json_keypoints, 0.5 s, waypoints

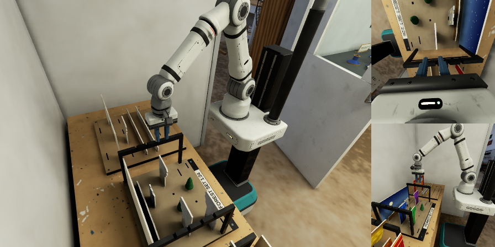R 540 101 257, 0 1 -100, 100 -4 0, 26. Base. Camera 776 647 816, -41 -66 -63, -87 49 6
{"arm": {"points": [540.0, 99.6, 377.2, 516.5, 101.5, 257.3, 562.8, 99.6, 257.2]}, "base": [0.0, 0.0, 0.000]}

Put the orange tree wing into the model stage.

{"arm": {"points": [588.9, -96.3, 374.1, 565.7, -95.2, 254.1, 611.9, -97.2, 254.1]}, "base": [0.1, 0.0, 0.000]}
